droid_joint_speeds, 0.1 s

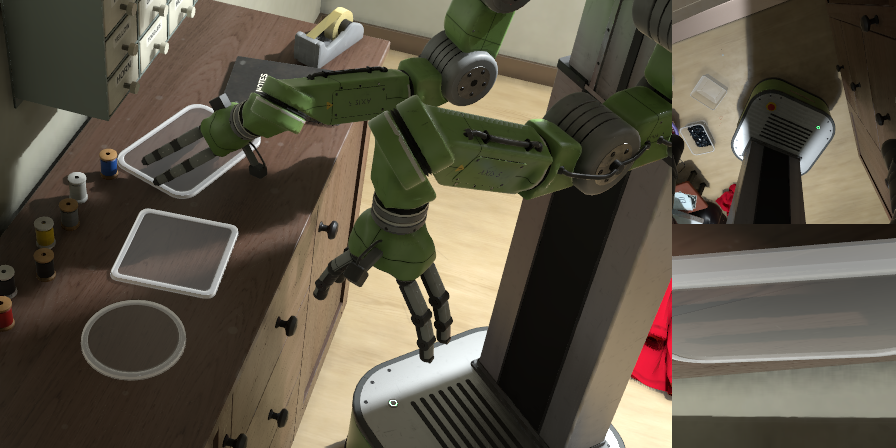R joints 2 -11 11 97 110 94 130, 463 -374 18, 27 -66 -70, 93 37 0, 126, tips 19 -101 127, 18 101 130, -18 99 131, -18 -99 131. L joints 6 -13 96 35 107 163 -143, 498 240 232, 0 0 -100, 42 -91 0, 126, tips 18 74 147, 18 -74 147, -18 -74 147, -18 74 147. Torso joints 736. Camera 1052 946 1170, -41 -62 -67, -87 49 9

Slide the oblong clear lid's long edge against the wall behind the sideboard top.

[0.33, 0.22, -0.02, -0.20, 0.21, -0.28, -0.13, 0.00, 0.000, 0.000, 0.000, 0.000, -0.016, -0.001, 0.000, 0.000, 0.000, 0.000, 0.000, 0.000, 0.00, 0.00, 0.00, 0.00, 0.00, 0.00, 0.00, 0.00, 0.000, 0.000, 0.000, 0.000, 0.000, 0.000, 0.000, 0.000, 0.000, 0.000, 0.000, 0.000, 0.000]
